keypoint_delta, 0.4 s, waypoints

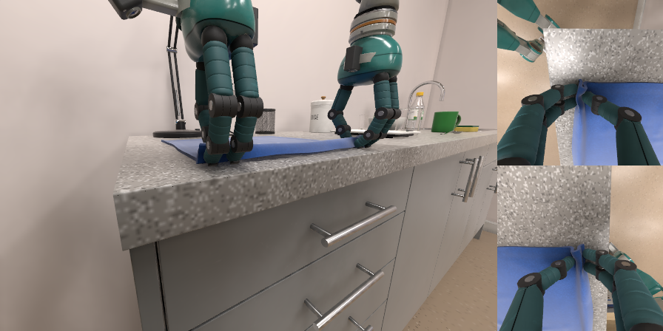R 186 24 322, 0 100 1, 49 1 -87, 12, tips 0 -17 145, 12 12 147, -12 12 147. L -30 26 191, 0 100 0, -48 0 88, 5, tips 0 11 142, 12 -11 144, -12 -11 145. Camera 951, 0 22 98, 100 0 0

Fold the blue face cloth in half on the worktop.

R500502500508501489496500509t500507501i500492500m500491500 L500501500503500494497500504t500497499i500503499m500504499
